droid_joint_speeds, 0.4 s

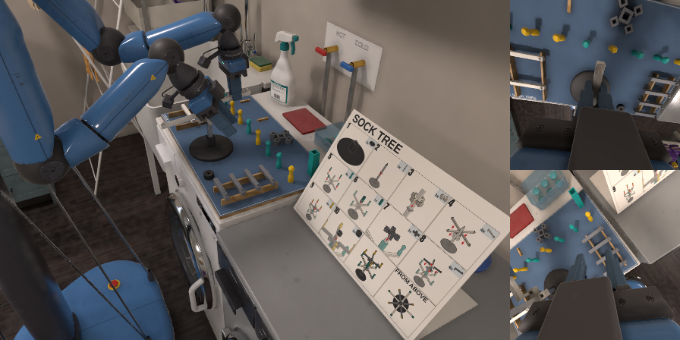R joints -17 -7 126 -19 -89 39, 479 -170 1070, 55 -17 -82, -42 -90 -10, 33. L joints -20 29 79 -2 -104 19, 586 38 1033, 8 0 -100, -1 -100 0, 11. Torso joints 831. Base. Camera 173 -928 1570, 35 71 -62, 90 -44 0

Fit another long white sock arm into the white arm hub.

[0.00, 0.00, 0.00, 0.00, 0.00, 0.00, 0.64, 0.01, 0.03, -0.10, 0.02, 0.02, 0.00, 1.00, 0.000, 0.000, 0.000, 0.000]
